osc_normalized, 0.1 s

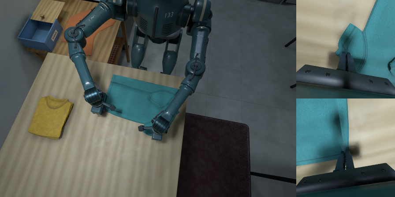R 584 -185 14, 0 1 -100, 100 4 0, 4. L 642 138 15, 1 0 -100, -100 -4 -1, 3. Base. Camera 770 86 884, -33 -4 -94, -23 97 4

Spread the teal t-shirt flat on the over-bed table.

[-0.001, 0.000, 0.013, 0.000, 0.000, 0.000, 1.00, -0.013, 0.004, 0.020, 0.005, -0.015, 0.001, 0.98, 0.000, 0.000, 0.000]
